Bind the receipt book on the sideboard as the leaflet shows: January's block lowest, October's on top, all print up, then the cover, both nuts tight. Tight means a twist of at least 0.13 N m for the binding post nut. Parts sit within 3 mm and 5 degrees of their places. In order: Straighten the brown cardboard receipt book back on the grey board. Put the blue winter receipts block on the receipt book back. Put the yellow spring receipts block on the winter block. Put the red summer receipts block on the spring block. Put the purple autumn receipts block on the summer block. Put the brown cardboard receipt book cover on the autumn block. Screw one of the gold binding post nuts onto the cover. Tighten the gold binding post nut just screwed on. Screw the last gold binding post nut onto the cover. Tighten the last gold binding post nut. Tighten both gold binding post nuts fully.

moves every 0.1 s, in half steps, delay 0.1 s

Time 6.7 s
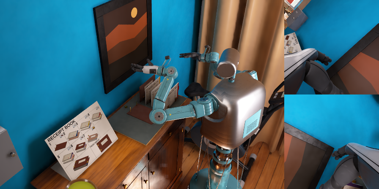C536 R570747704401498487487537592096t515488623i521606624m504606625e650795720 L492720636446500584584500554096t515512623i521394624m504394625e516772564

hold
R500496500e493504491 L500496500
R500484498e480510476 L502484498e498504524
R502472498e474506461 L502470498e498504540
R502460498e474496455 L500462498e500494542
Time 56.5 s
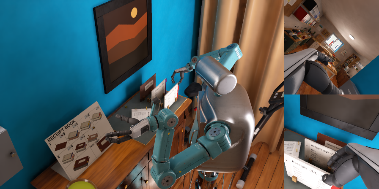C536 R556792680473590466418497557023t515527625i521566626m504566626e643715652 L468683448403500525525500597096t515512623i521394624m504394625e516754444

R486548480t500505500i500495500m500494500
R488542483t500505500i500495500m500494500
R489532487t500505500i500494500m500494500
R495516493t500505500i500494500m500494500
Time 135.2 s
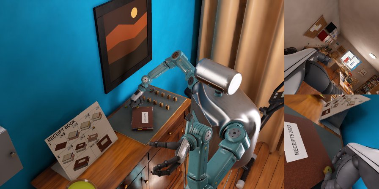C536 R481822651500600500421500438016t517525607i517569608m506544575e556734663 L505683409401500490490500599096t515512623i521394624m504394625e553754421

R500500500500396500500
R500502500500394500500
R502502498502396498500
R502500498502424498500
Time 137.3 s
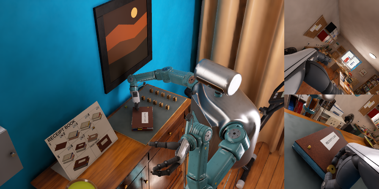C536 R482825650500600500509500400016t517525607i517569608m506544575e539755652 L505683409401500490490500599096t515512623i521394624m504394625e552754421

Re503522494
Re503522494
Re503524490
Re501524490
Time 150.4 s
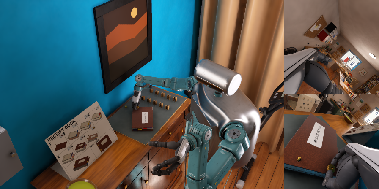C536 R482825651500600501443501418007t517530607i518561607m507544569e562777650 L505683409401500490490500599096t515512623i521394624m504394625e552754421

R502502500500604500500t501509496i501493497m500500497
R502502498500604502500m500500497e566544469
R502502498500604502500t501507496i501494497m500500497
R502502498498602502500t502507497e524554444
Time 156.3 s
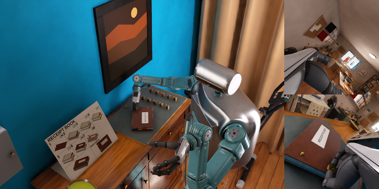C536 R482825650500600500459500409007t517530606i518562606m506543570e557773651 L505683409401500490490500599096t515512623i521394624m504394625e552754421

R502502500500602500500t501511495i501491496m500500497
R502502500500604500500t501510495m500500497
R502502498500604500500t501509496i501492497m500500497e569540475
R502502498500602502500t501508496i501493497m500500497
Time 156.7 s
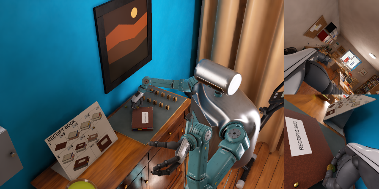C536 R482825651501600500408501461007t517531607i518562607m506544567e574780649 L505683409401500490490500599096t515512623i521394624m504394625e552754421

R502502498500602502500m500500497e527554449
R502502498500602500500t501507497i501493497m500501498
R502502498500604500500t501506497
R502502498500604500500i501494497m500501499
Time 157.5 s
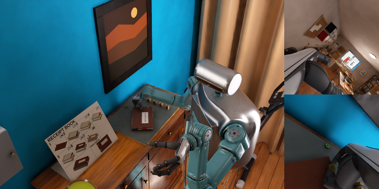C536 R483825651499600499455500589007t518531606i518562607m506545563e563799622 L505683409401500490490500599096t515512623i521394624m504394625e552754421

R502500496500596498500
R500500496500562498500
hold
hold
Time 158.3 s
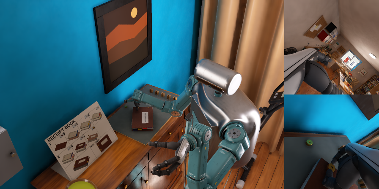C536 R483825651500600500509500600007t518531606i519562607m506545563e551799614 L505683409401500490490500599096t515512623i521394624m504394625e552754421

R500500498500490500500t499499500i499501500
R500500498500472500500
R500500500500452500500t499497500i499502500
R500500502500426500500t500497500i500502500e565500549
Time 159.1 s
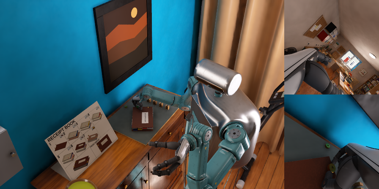C536 R483825651501600500423501564014t518527606i518567608m506544563e572796631 L505683409401500490490500599096t515512623i521394624m504394625e552754421

R498500500498386502500m500499509
R498500502498386502500
R498498502498386502500m500501505
R496498502498388502500e462438552
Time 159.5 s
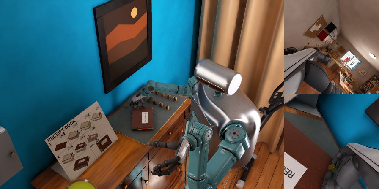C536 R483825650501600501401501486013t518527606i518567608m506543572e577782648 L505683409401500490490500599096t515512623i521394624m504394625e552754421

R496498502498388500500
R496498500498386500500
R496498500498386500500
R498498500498390502500
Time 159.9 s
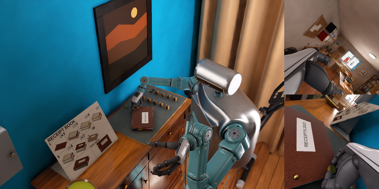C536 R482826650501600500443501418014t518527606i518567608m506544574e560772653 L505683409401500490490500599096t515512623i521394624m504394625e552754421

R500498500500398502500
R500498500500430500500
hold
hold
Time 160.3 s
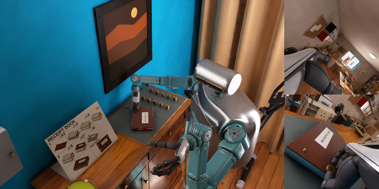C536 R482825650500600499490499400014t518527606i518567608m506544574e545768649 L505683409401500490490500599096t515512623i521394624m504394625e552754421

hold
Rt500501500i500499500
Rt500505500i500495500
hold
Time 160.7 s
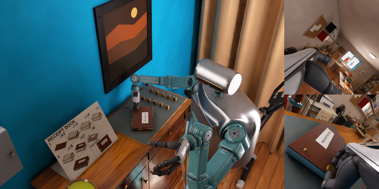C536 R482825650500600500490500401012t518528606i518566608m506544574e545768649 L505683409401500490490500599096t515512623i521394624m504394625e552754421

Rt499501500i500495500
R500500498500502500500t500500499i500500499
R500500498500506500500t500504498i501496498m500500498
R500500500500516500500t501511495i502492495m500500497
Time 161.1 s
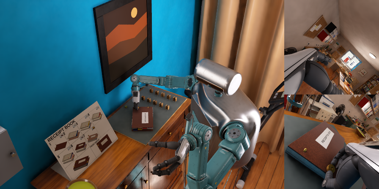C536 R482825650500600500488500401009t517529606i518562607m507544574e546768649 L505683409401500490490500599096t515512623i521394624m504394625e552754421

R500500500500528500500t501514494i502489494m500500497
R500502500500556500500t501512495i501491495m500500497
R500502500500586500500t502513495i502489495m500500497e591526519
R500502500500600500500t502512495i502490496m500500497
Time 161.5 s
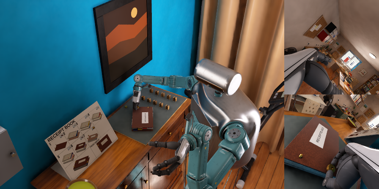C536 R482825651500600500451501413007t517531606i518562607m507544570e558771653 L505683409401500490490500599096t515512623i521394624m504394625e552754421

R502502500500604500500m500500497
R502502500500604500500t501510495i501491496m500500497
R502502498500602502500m500500497e568534481
R502502498500602502500t501509496i501492497m500500497
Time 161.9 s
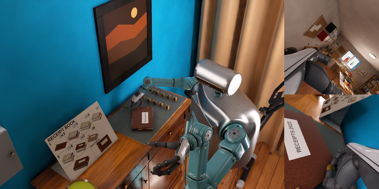C536 R482825651501600500405501469007t517531606i518562607m507544566e575776652 L505683409401500490490500599096t515512623i521394624m504394625e552754421

R502502498500604500500t501508496m500500497
R502502498500604500500i501493497m500501498e506564442
R502502498500604500500t501507497
R502502498500604500500t501506497m500501499
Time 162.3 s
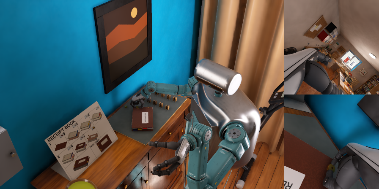C536 R483825651500600500409501542007t517531606i518562608m507545563e577788641 L505683409401500490490500599096t515512623i521394624m504394625e552754421

R502502498502604500500
R502502496502604500500i501493497
R502502496500604500500
R500502496500604500500t500505498
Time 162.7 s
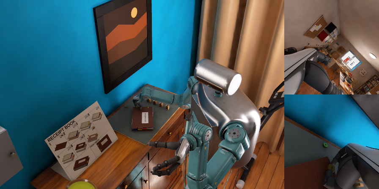C536 R483825651499600500463500593007t518531606i518562608m507545563e564797627 L505683409401500490490500599096t515512623i521394624m504394625e552754421

R500502496500596498500
R500500496500562498500
hold
hold
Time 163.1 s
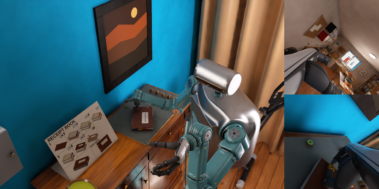C536 R483825651500600500508500600007t518531606i518562608m507545563e552798618 L505683409401500490490500599096t515512623i521394624m504394625e552754421

hold
R500502498500498500500t500504498i501495498
R502502498500490500500t500501499i500498499e511500511
R500502498500474500500t500499500i500501500e526500521
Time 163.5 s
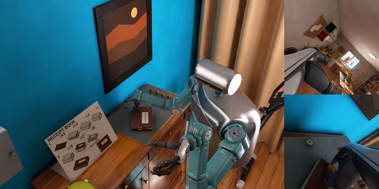C536 R483825650499600500505500600007t518531606i518562608m507545563e552798619 L505683409401500490490500599096t515512623i521394624m504394625e552754421

R500502500500454498500t500498500i500501500
R500500500500424498500t500497500i500502500
R500498502500400500500t500497500i500502500
R500498502500388502500t499497500i499503499
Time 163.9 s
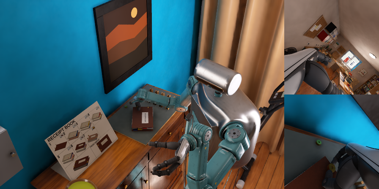C536 R483825651501600500456500590011t518529606i518565608m507545563e565797628 L505683409401500490490500599096t515512623i521394624m504394625e552754421

R498498502498386502500m500500501
R498498500498386500500i500502500m500499505
R498500502498388500500m500499506
R498500502498388502500m500500506
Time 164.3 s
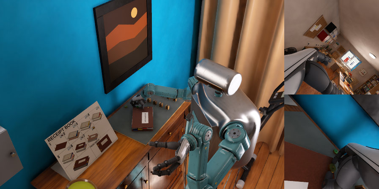C536 R483825650502600500404501528014t517527606i517568607m507544567e578786644 L505683409401500490490500599096t515512623i521394624m504394625e552754421

R496498502498390502500m500500506
R496498502498392502500m500499505
R496498502498394502500
R496498502498390502500m500500502e421472510
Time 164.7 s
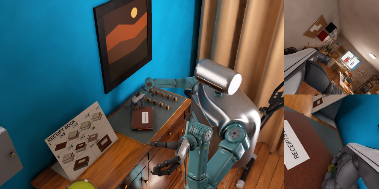C536 R483825650501600500413501451014t517527606i518568608m507543573e572772654 L505683409401500490490500599096t515512623i521394624m504394625e552754421

R496498500498388500500
R498498498500392500500
R500498500500398500500
R500498500500422500500
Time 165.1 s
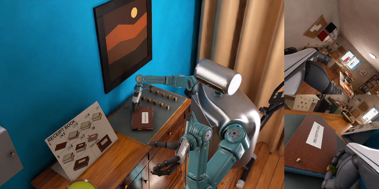C536 R482825650500600500473500404014t517527606i518568608m507544574e551768652 L505683409401500490490500599096t515512623i521394624m504394625e552754421

R498496500500460500500
hold
hold
hold
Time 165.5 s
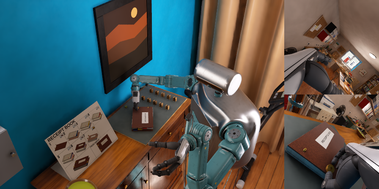C536 R482825650500600500491500400014t517527606i518568608m507544574e545767650 L505683409401500490490500599096t515512623i521394624m504394625e552754421

R500502500t500505500i500495500
hold
R502502500i500495500
R502502498500502500500t500499500i500499500
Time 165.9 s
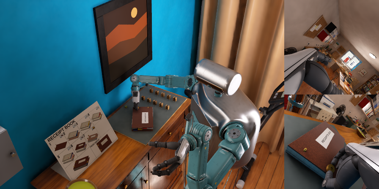C536 R482825650500600500490500400009t517530606i518563608m507544574e545767650 L505683409401500490490500599096t515512623i521394624m504394625e552754421

R500502498500504500500t501504498i501496498m500500499
R498500498500506500500t502510496i502491495m500500497
R498498500500514500500t502514494i503488493
R500498500500528500500t501512495i501490495m500500497
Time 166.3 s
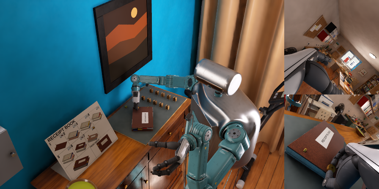C536 R482825650500600500485500401007t518530606i519561607m507544571e547767651 L505683409401500490490500599096t515512623i521394624m504394625e552754421

R500500500500558500500t501513494i501489495m500500497
R500500500500586500500t501512495m500500497
R500500500500600500500t501511495i502490496m500500497
R502502500500602500500t501510495i502491496m500500497e597518510
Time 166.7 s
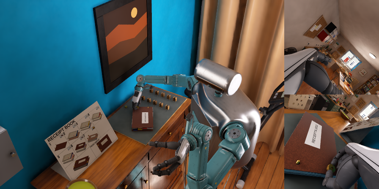C536 R482825651501600500435501424007t517531607i518561607m507544568e563769655 L505683409401500490490500599096t515512623i521394624m504394625e552754421

R502502500500600502500t501509496i502492497m500500497
R502502500500600502500t501507496i501493497m500500497
R502500498500598500500t501507497m500500497e548530481
R502500498500598500500t501506497i500494497m500501498
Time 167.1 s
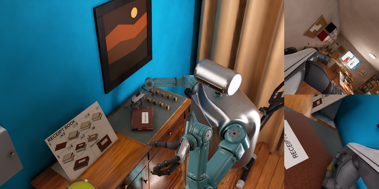C536 R483825651501600500401501485007t517531606i518562608m507544564e577773654 L505683409401500490490500599096t515512623i521394624m504394625e552754421

R502502498500600500500m500501498
R502502498500602500500t501505498i501494497
R502500498502604500500
R502500498502604500500
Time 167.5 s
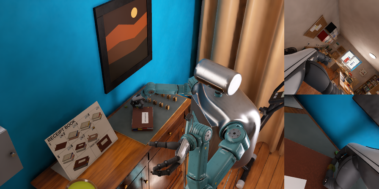C536 R483825651500600499417501555007t518532606i518562608m507545562e576786644 L505683409401500490490500599096t515512623i521394624m504394625e552754421

R502500498502604500500
R502500498500604500500
R502500496500604500500
R502500496500602498500
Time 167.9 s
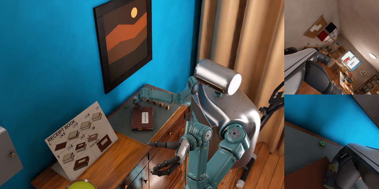C536 R483825651499600499477501597007t518531606i518562608m507545562e561795629 L505683409401500490490500599096t515512623i521394624m504394625e552754421

R500500496502570498500
R500498496502530498500
hold
hold
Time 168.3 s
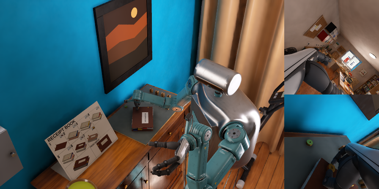C536 R483825650499600500509500600007t518531606i518562608m507545562e552796623 L505683409401500490490500599096t515512623i521394624m504394625e552754421

R502500498500496498500t499504498
R502500498500490498500t500502499i501498499
R500500498500474500500t500499500i500501500
R500500500500452500500
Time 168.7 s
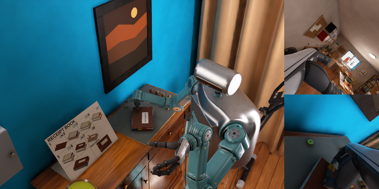C536 R483825650500600500500500600008t518531606i518563608m507545562e555796625 L505683409401500490490500599096t515512623i521394624m504394625e552754421

R500498502500424500500t500497501i500502500e567490551
R500498502500400500500t500497500i500502500
R500498500500388500500t499496501i499503500
R498498500498386500500t499498500m500499502
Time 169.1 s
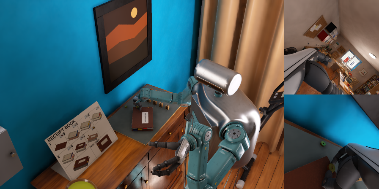C536 R483825651500600500438500579013t518528607i518566608m507545562e570792637 L505683409401500490490500599096t515512623i521394624m504394625e552754421

R498498502498386500500m500499507
R498500502498386500500m500498507
R498500500498392502500m500499507
R496500502498398502500m500500505
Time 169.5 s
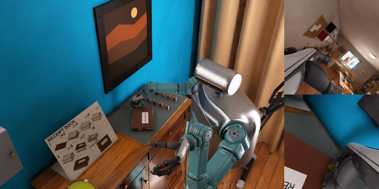C536 R483825650501600500400501509013t517527607i517567608m507543570e579777651 L505683409401500490490500599096t515512623i521394624m504394625e552754421

R496500502498402502500
R498500502498402500500m500500502
R498498502500400500500
R496500500500396502500
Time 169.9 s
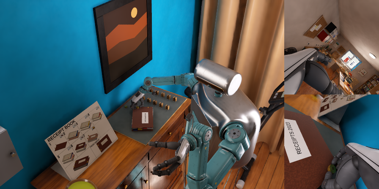C536 R483825650501600501420501440013t517527607i517567608m507543573e569767657 L505683409401500490490500599096t515512623i521394624m504394625e552754421

R496500500498394502500
R498498500498398500500m500500501
R500498500500408500500
R500498498500440500500
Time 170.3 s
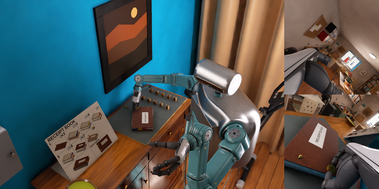C536 R482825650500600499480499402013t517527607i517567608m507543574e549766653 L505683409401500490490500599096t515512623i521394624m504394625e552754421

hold
hold
R500502500502500500500
Rt500502500i500497500
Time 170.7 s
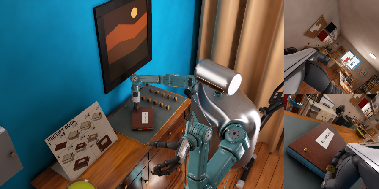C536 R482825650500600500490500400013t517527607i517567608m507543574e545765651 L505683409401500490490500599096t515512623i521394624m504394625e552754421

R500502498t501505500i501495500
Ri501494500
Rt500501499i500499499
R500502498500502500500t500505497i500496497m500500498
